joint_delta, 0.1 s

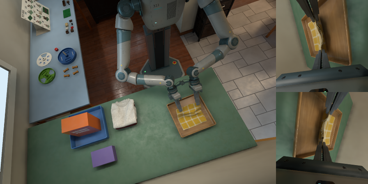R joints 42 25 -70 100 10 -69 -27, 677 -56 78, 66 14 -73, 73 12 68, 3. L joints 44 26 -76 102 7 -77 -14, 666 85 78, 68 0 -73, -73 -1 -68, 3. Torso joints 834. Base. Camera 949 -268 1244, -40 -5 -91, 24 96 -16

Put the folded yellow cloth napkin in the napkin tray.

R496501499502495500502497 L495502498505494498504497 B500500500
